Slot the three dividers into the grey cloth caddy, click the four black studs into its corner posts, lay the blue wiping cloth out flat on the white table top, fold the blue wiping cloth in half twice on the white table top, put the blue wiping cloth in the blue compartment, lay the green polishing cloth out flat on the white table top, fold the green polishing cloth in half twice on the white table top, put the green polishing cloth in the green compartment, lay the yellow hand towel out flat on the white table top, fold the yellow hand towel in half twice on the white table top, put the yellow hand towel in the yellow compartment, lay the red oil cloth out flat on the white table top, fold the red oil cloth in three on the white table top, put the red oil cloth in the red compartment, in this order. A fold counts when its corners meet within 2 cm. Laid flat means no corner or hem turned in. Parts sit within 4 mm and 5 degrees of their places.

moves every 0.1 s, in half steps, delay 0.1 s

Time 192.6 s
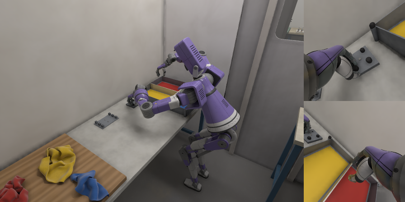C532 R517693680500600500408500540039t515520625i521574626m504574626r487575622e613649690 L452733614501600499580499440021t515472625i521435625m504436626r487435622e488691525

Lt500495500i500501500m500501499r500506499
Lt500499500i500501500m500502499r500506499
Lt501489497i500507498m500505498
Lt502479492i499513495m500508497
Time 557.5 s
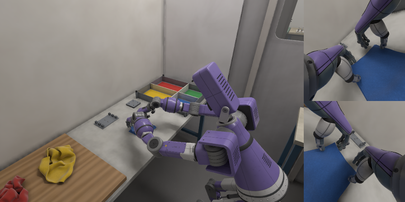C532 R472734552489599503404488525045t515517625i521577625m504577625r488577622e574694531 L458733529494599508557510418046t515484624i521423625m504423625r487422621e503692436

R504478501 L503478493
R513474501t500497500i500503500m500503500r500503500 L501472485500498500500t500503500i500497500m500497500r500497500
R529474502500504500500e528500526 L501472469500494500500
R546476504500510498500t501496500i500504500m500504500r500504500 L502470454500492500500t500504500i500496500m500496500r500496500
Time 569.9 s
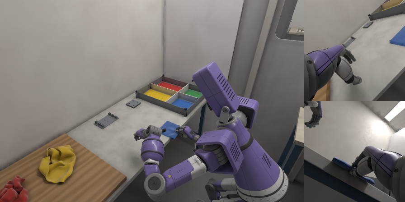C532 R542738520424536554470407521000t515538625i521553626m504553626r487548622e655732518 L481715471490599512561515422059t514490624i521416625m504416625r487415621e501688373

R493484504495500495500
R485474507494500491500
R480462513491500488500
R477454515488498484500
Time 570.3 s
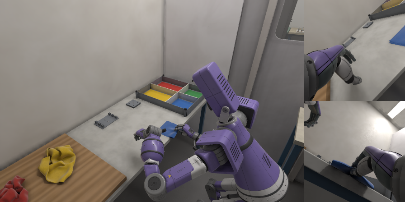C532 R539734522426542553466409524000t515538625i521553626m504552626r487547622e654732519 L481715471490599512561515422059t514490624i521416625m504416625r487415621e501688373

R473450518488496482500
R470450521487496480500e462486539
R468446522485496479500
R468444523485496479500
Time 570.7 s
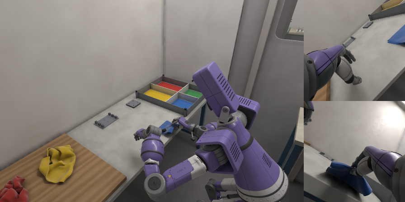C532 R533724526432556546453417531000t515538625i521553626m504552626r487547622e648730524 L481715471490599512561515422059t514490624i521416625m504416625r487415621e501688373

R466446522485494477500
R467452520487490476500
R473460516489486478500
R479464515489482478500e469444554
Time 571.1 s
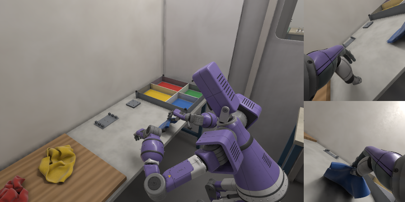C532 R527713530440572536438430536000t515538625i521553626m504552626r487547622e635724534 L481716471490599512561515422059t514490624i521416625m504416625r487415621e501688373

R483464514489480478500
R482464512491480479500
R484466512491480479500
R484466510489480480500
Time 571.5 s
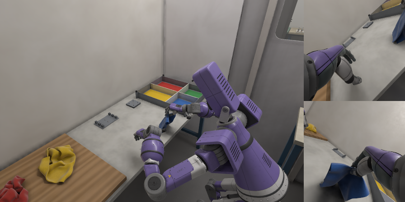C532 R523706532449583523423444530000t515538625i521553626m504551626r487547622e629712545 L481715471490599512561515422059t514490624i521416625m504416625r487415621e501688373

R484470503489480480500
R486478501493476485500
R490488500496472491500
R494494501499470496500
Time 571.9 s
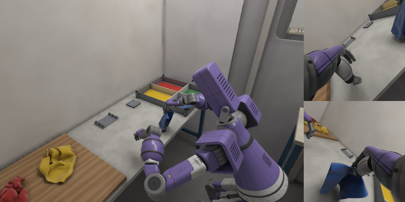C532 R520701533457590510412456519000t515538625i521553626m504551626r487547622e624703550 L481716471490599512561515422059t514490624i521416625m504416625r487415621e501688373

R496496501500470498500
R496496501500470500500
R496498501500470500500
R496498501500470500500
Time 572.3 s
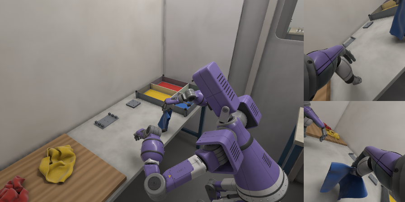C532 R519700533457590501410457498000t515538625i521553626m504551626r487547622e626699552 L481715471490599512561515422059t514490624i521416625m504416625r487415621e501688372

R496498499500470500500
R496498499500470500500
R496498499500470498500
R496498499500470498500
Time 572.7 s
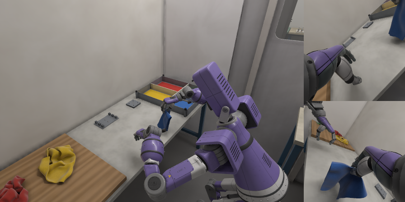C532 R518699532459591491412458478000t515538625i521553626m504551626r487547622e626696553 L481715471490599512561515422059t514490624i521416625m504416625r487415621e501688372

R496498499500470500500
R498500498500470500500
R497498497500470498500
R495498497500470498500
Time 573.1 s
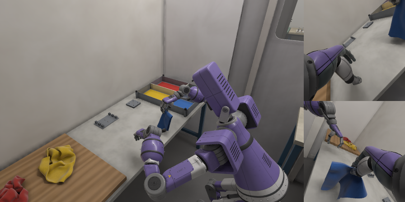C532 R517699532462591482419458459000t515538625i521553626m504551626r487547622e622696553 L481715471490599512561515422059t514490624i521416625m504416625r487415621e501688372

R493500497500470500500
R495500497500472500500
R495500497500470500500
R495500497502470498500
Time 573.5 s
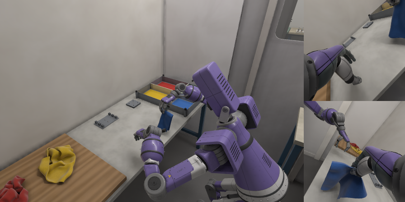C532 R517699531468591473431458441000t515538625i521553626m504551626r487547622e614696552 L481715471490599512561515422059t514490624i521416625m504416625r487415621e501688373

R495500497502470498500
R495500497500476500500
R496500499500482500500e477486497
hold
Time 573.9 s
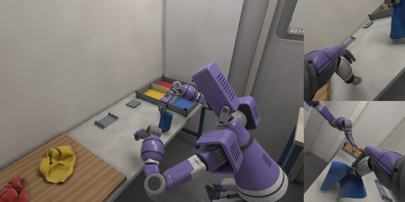C532 R516699530474591468444459429000t515538625i521553626m504551626r487547622e605695550 L481715471490599512561515422059t514490624i521416625m504416625r487415621e501688373

hold
hold
hold
hold
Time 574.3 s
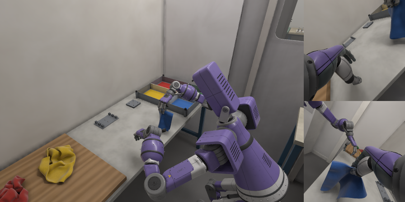C532 R516699530475591467445459427000t515538625i521553626m504551626r487547622e604693550 L481715471490599512561515422059t514490624i521416625m504416625r487415621e501688372

hold
hold
hold
hold
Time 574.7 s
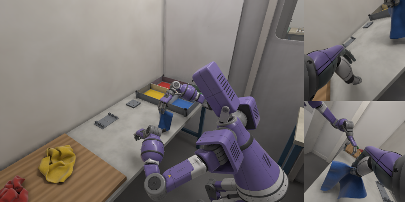C532 R516699530475591468445459427000t515538625i521553626m504551626r487547622e604693550 L481715471490599512561515422059t514490624i521416625m504416625r487415621e501688372

hold
hold
hold
hold
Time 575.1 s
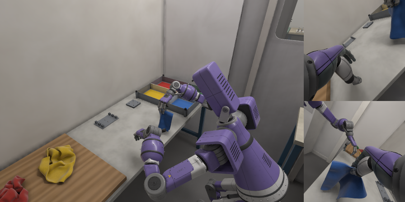C532 R516699530475591468445459427000t515538625i521553626m504551626r487547622e604693550 L481715471490599512561515422059t514490624i521416625m504416625r487415621e501688372

hold
hold
hold
hold
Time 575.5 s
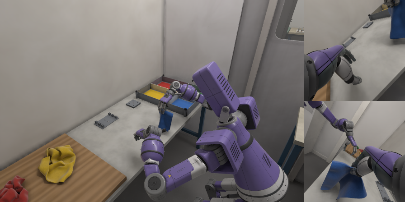C532 R516699530475591468445459427000t515538625i521553626m504551626r487547622e604693550 L481715471490599512561515422059t514490624i521416625m504416625r487415621e501688372

hold
hold
B501497500
B502492500
B502487500
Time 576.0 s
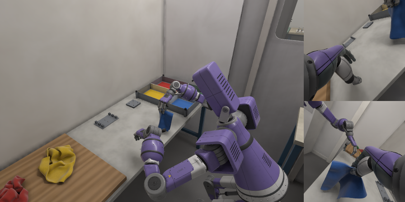C532 R516699530475591468445459427000t515538625i521553626m504551626r487547622e604693551 L481715472491599512561515422059t514490624i521416625m504416625r487415621e501688373

B503482500
B504478500
B504474500
B505471500
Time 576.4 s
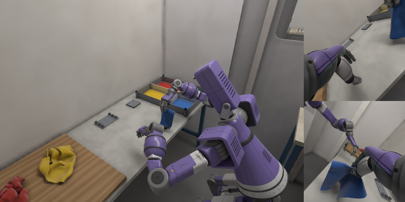C532 R520699538475591468445459427000t515538625i521553626m504551626r487547622e607693557 L485715480491599512561515422059t514490624i521416625m504416625r487415621e504688380

B506467500
B506465500
B506465500
B506464500
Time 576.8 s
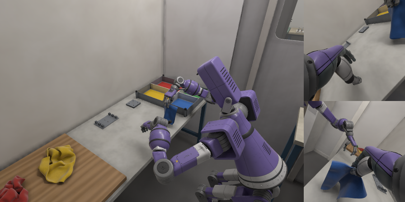C532 R527699551475591468445459427000t515538625i521553626m504551626r487547622e614693570 L492716493491599512561515422059t514490624i521416625m504416625r487415621e511688392

B506464500
B506464500
B506466500
B506468500
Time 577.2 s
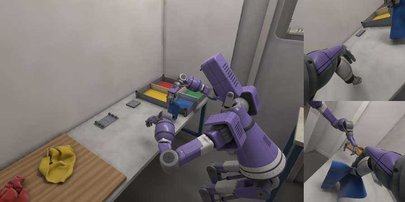C532 R534699566475591467445459427000t515538625i521553626m504551626r487547622e621693584 L499715507490599512561515422059t514490624i521416625m504416625r487415621e518688407

B505470500
B505473500
B504477500
B503482500
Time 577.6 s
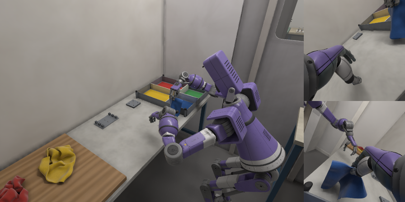C532 R540699577475591467445459427000t515538625i521553626m504551626r487547622e627693596 L505715519490599512561515422059t514490624i521416625m504416625r487415621e524688419

B502487500
B501492500
hold
hold
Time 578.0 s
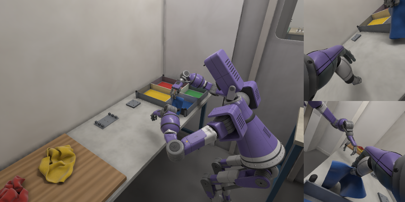C532 R542699582475591467445459427000t515538625i521553626m504551626r487547622e630693602 L507715523490599512561515422059t514490624i521416625m504416625r487415621e527688424

hold
hold
hold
hold
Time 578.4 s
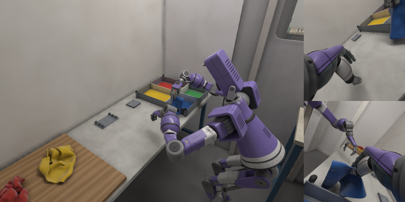C532 R542699581475591467445459427000t515538625i521553626m504551626r487547622e630693602 L507715523490599512561515422059t514490624i521416625m504416625r487415621e527688424

hold
hold
hold
hold
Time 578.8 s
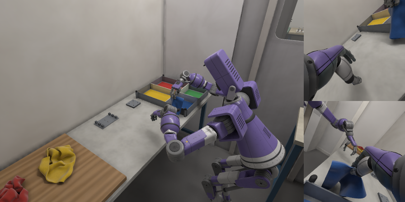C532 R542699581475591468445459427000t515538625i521553626m504551626r487547622e630693602 L507715523490599512561515422059t514490624i521416625m504416625r487415621e527688424

hold
hold
hold
hold
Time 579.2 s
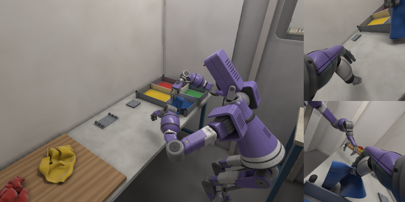C532 R542699581475591468445459427000t515538625i521553626m504551626r487547622e630693602 L507715523490599512561515422059t514490624i521416625m504416625r487415621e527688424

hold
hold
hold
R506500507
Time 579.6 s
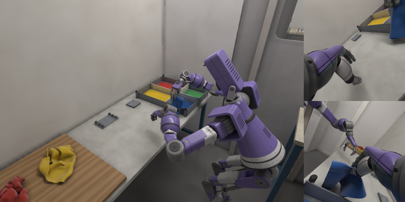C532 R542699581475591468445459427000t515538625i521553626m504551626r487547622e630693602 L507715523490599512561515422059t514490624i521416625m504416625r487415621e527688424

R509502514498500500500
R515504521497500503500
R518506527497500503500
R517506531497500503500
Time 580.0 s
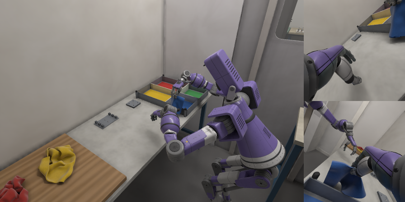C532 R544700585474590466446457428000t515538625i521553626m504551626r487547622e632694602 L507715523491599512561515422059t514490624i521416625m504416625r487415621e527688424

R517506531495498503500
R519506531
R521508530497500503500
R521510530497500503500
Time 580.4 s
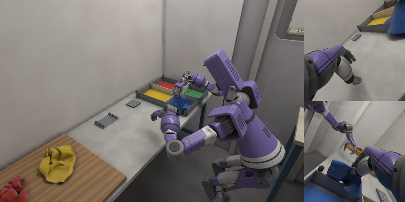C532 R548701591472589463447454429000t515538625i521553626m504551626r487547622e634695603 L507715523491599512561515422059t514490624i521416625m504416625r487415621e527688424

R519514531496500501500
R518516527496500501500
R518520525
R518524525498500502500
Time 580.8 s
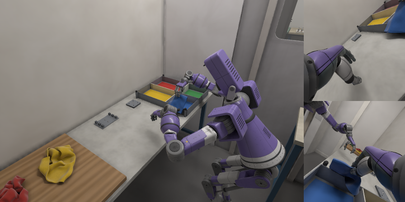C532 R553704598471587460448451430000t515538625i521553626m504551626r487547622e637696603 L507716523491599512561515422059t514490624i521416625m504416625r487415621e527688424

R515526523498500502500
R515526521497500503500
R515524519
R514520517
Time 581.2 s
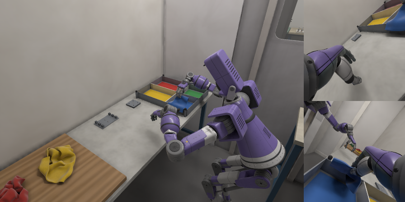C532 R556710602469586459449448432000t515538625i521553626m504551626r487547622e639698603 L507715523490599512561515422059t514490624i521416625m504416625r487415621e527688424

R511514512500500500500
R506508507
hold
hold
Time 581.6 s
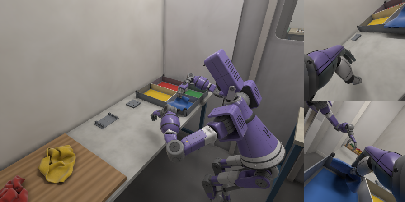C532 R558712605469585458449448432000t515538625i521553626m504551626r487547622e640698603 L507715523490599512561515422059t514490624i521416625m504416625r487415621e527688424

hold
hold
hold
R500500498498500500500
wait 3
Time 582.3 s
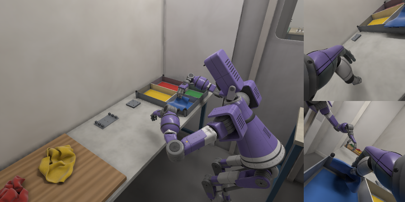C532 R558712604469585458449447432000t515538625i521553626m504551626r487547622e640698602 L507715523490599512561515422059t514490624i521416625m504416625r487415621e527688424

R500504502506500501500
R501508504511500504500
R504512507518502506500e522496505
R504514509522504507500
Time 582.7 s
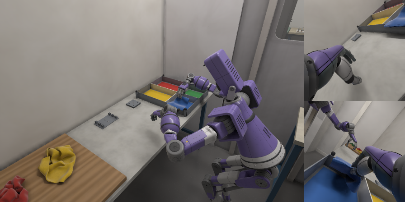C532 R558713605468586461449450430000t515538625i521553626m504551626r487547622e641699603 L507715523490599512561515422059t514490624i521416625m504416625r487415621e527688424

R505516511524504507500
R505516511525502509500
R507516511525502509500
R509516512525504509500
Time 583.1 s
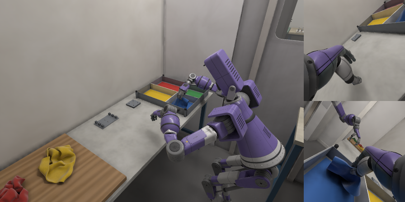C532 R558717608462590478450460423000t515538625i521553626m504551626r487547622e647699603 L507716523491599512561515422059t514490624i521416625m504416625r487415621e527688424

R507516513524504507500
R505514511524502507500
R502512508520502506500
R503508505513502505500
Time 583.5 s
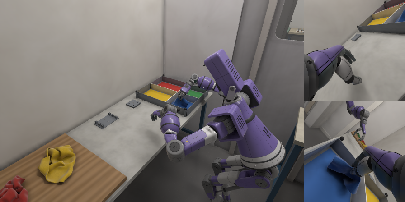C532 R560720611456590496451472418000t515538625i521553626m504551626r487547622e653699603 L507715523491599512561515422059t514490624i521416625m504416625r487415621e527688424

R503504503
hold
hold
hold
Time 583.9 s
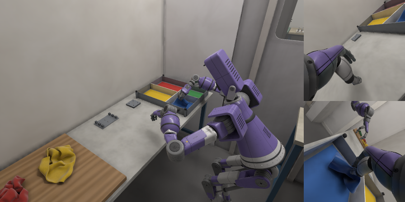C532 R560721612454589501450476417000t515538625i521553626m504551626r487547622e655700603 L507715523490599512561515422059t514490624i521416625m504416625r487415621e527688424

R503504503502500500500
R506506509502502500500
R511508512
R516508515502504498500
R518510516
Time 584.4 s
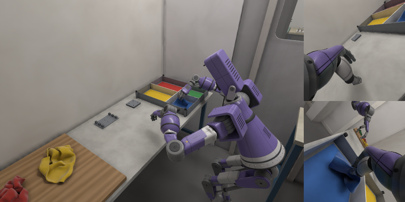C532 R561722614454589502450476417000t515538625i521553626m504551626r487547622e656700603 L507715523490599512561515422059t514490624i521416625m504416625r487415621e527688424

R518508515502504500500
R516508515
R516510517502502498500
R516512515502504498500
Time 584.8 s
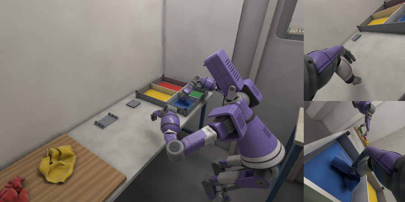C532 R565724617455589505447478418000t515538625i521553626m504551626r487547622e659700603 L507715523490599512561515422059t514490624i521416625m504416625r487415621e527688424

R515512513501504496500
R514514509499502488500
R514514507498502482500
R511514504496502480500
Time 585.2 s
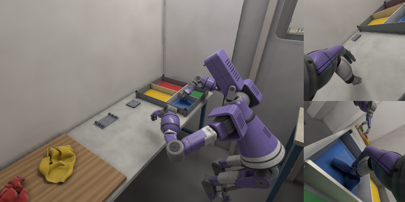C532 R569727620460591506444481419000t515538625i521553626m504551626r487547622e660699603 L507715523490599512561515422059t514490624i521416625m504416625r487415621e527688424

R511516504496500480500
R511516504497500478500
R509514502498502480500
R507510503498502484500
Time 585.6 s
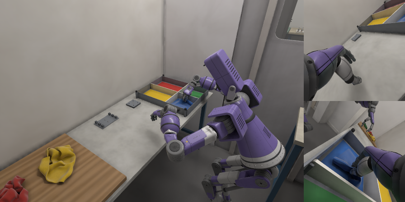C532 R572731621474597503441487420000t515538625i521553626m504551626r487547622e657698604 L507715523490599512561515422059t514490624i521416625m504416625r487415621e527688424

R505508503497500488500
hold
R502502502
hold
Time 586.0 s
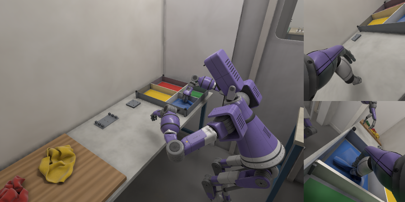C532 R573732621483598502440491421000t515538625i521553626m504551626r487547622e654697604 L507715523490599512561515422059t514490624i521416625m504416625r487415621e527688424

hold
R500500500499500494500
R498500502499500486500t501519493i499488495m501495497r500501500
R498500502498500484500t500508497i500497498m500502499r500507500
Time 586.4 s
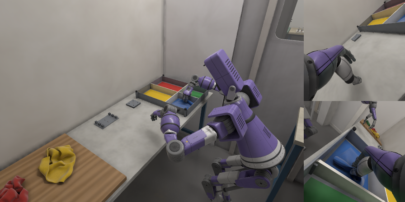C532 R573732622484599502440492421000t515538625i521553626m504551626r487547622e654697604 L507715523490599512561515422059t514490624i521416625m504416625r487415621e527688424

R500500502498500484500t500504499i500499499
R502500502498500484500t500495499i501505499m500507500r500508500
R500500500499500486500t500488499i500512498m500513499r500509500
R500500500t500486499i500514498m500513500r500512500
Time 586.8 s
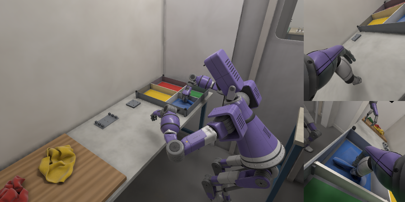C532 R574732622496600500439498421002t515539625i521556626m504555625r487554622e648695605 L507715523490599512561515422059t514490624i521416625m504416625r487415621e527688424

Rt500492500i500508500m500507500
Rt500498501i500501501
hold
Rt500501500r500501500
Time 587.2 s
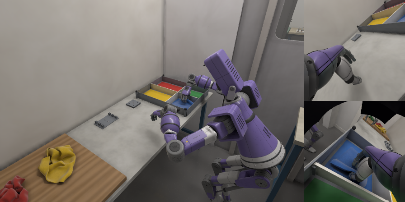C532 R574732622500600500439500421025t515527624i521567625m504566625r487565622e646694605 L507715523490599512561515422059t514490624i521416625m504416625r487415621e527688424

R500494500
R500488498t500499500i500501500m500501500r500502500
R500482498t500499500
R500478498t500498500i500502500m500502500r500502500
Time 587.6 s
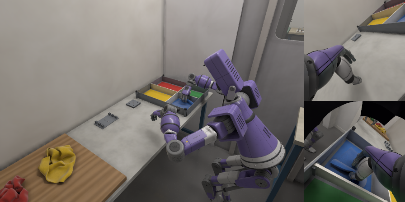C532 R574731622500600500439500421023t515528624i521566625m504566625r487566622e647694605 L507715523490599512561515422059t514490624i521416625m504416625r487415621e527688424

R500474500
R500474500t500498500i500502500m500502500r500502500e497482507
R498474500
R498474498t500498500i500502500m500502500r500502500
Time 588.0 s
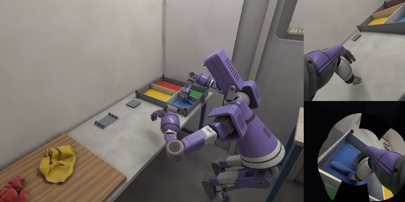C532 R574726622500600500439500421027t515526624i521568625m504568625r487569622e647691606 L507715523490599512561515422059t514490624i521416625m504416625r487415621e527688424

R495466495498502500500t500496500i500504500m500504500r500504500
R492458492496504501500t500498500i500502500m500502500r500502500
R488448490495506503500t500493500i500507500m500506500r500506500
R485446489495508503500t500498500i500502500m500502500r500502500
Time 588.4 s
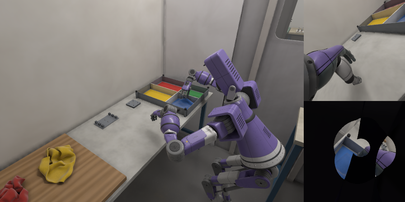C532 R573718621499600499438499422034t515523624i521571625m504572625r487572622e646689607 L507716523490599512561515422059t514490624i521416625m504416625r487415621e527688424

R488452490497508503500t500493500i500507500m500507500r500507500
R492466493498506502500t500495500
R498482498t500495500
hold
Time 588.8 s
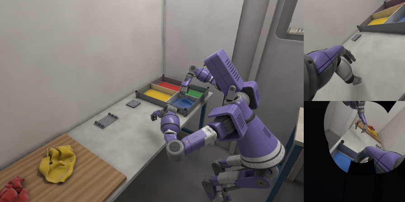C532 R570709619497600497434495425046t515517624i521578626m504578625r487578622e644686607 L507715523490599512561515422059t514490624i521416625m504416625r487415621e527688424

hold
hold
hold
R500502500500508500500
R502504502500516500500t500499500i500501500m500501500r500501500
